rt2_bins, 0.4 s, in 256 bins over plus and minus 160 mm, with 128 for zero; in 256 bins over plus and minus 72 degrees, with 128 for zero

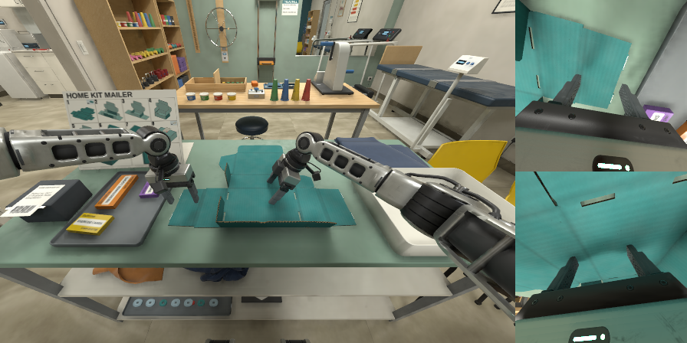R 539 -49 18, -1 47 -89, -100 -2 0, 89. L 483 234 35, 0 -7 -100, 0 100 -7, 70. Base. Head 0 40. Camera 123 0 449, 77 0 -64, 0 -100 0

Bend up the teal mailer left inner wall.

0 128 128 128 128 128 128 51 128 128 123 128 128 128 92 128 128 128 128 128
